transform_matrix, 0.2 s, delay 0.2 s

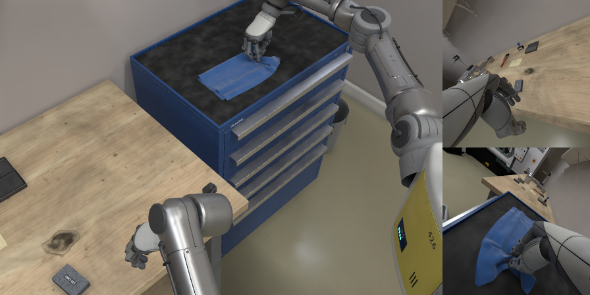R 433 -789 978, -1 0 -100, 72 69 -1, 1, tips 17 40 135, 25 56 136, 7 59 136, -11 58 132. L 662 21 1073, 0 0 -100, -100 8 0, 42, tips 14 -22 134, 25 -80 135, 6 -80 135, -11 -81 131. Camera 518 481 1964, 2 -65 -76, -100 -4 1
right matrix: -0.693 0.721 -0.008 0.433 0.721 0.693 -0.004 -0.789 0.003 -0.008 -1.000 0.978; gripper: 0.001; thumb: 0.017 0.040 0.135; index: 0.025 0.056 0.136; middle: 0.007 0.059 0.136; ring: -0.011 0.058 0.132
left matrix: -0.075 -0.997 -0.004 0.662 -0.997 0.075 -0.003 0.021 0.004 0.003 -1.000 1.073; gripper: 0.042; thumb: 0.014 -0.022 0.134; index: 0.025 -0.080 0.135; middle: 0.006 -0.080 0.135; ring: -0.011 -0.081 0.131

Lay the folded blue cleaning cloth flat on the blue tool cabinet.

right matrix: -0.692 0.721 -0.010 0.425 0.722 0.692 -0.003 -0.797 0.004 -0.009 -1.000 0.977; gripper: 0.009; thumb: 0.017 0.039 0.134; index: 0.025 0.065 0.135; middle: 0.006 0.065 0.135; ring: -0.011 0.064 0.132
left matrix: -0.075 -0.997 -0.004 0.662 -0.997 0.075 -0.003 0.020 0.003 0.003 -1.000 1.073; gripper: 0.043; thumb: 0.013 -0.021 0.134
